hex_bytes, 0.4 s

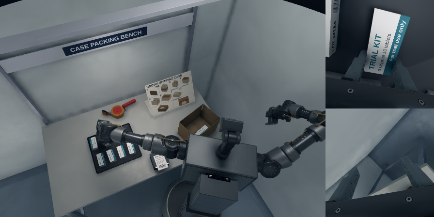R 775 1351 824, 8 93 37, -19 38 -91, 80. L -410 1620 745, 0 100 0, 91 0 42, 47. Base. Camera 1649, 1 83 55, 100 -2 0

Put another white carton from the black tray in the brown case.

8008008008008008004618187F96A3800800800A72800800800
